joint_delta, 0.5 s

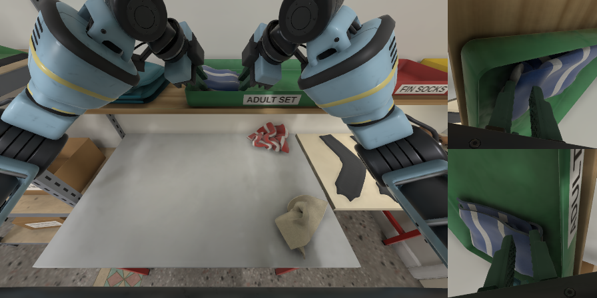R joints 106 17 -44 95 55 -97 -38, 612 -52 1141, 57 35 -74, -79 0 -61, 18. L joints 113 22 -54 95 62 -91 -34, 615 59 1143, 58 -33 -74, 79 0 61, 18. Torso joints 400. Base. Head 0 46. Camera 197 0 1305, 70 0 -72, 0 -100 0

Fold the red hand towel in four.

R523523529536538453514500 L524524529534538456511500 B500500500 E500500
